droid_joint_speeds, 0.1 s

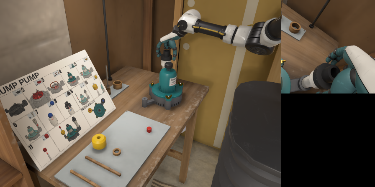R joints 12 52 80 47 -60 6, 474 -582 980, -1 -1 -100, 98 -22 -1, 70, tips 15 4 124, 23 90 125, 6 89 125, -10 40 66, -22 40 59. Torso joints 462. Base. Camera 175 445 1410, 34 -78 -52, -92 -40 0

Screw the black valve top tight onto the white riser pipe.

[0.48, 0.00, -0.60, 0.91, -0.39, -1.84, 0.27, 0.000, 0.000, 0.000, 0.000, 0.000, 0.000, 0.000, 0.000, 0.000, 0.000, 0.000, 0.000, 0.000, 0.000, 0.000, 0.000, 0.000, 0.000, 0.00]
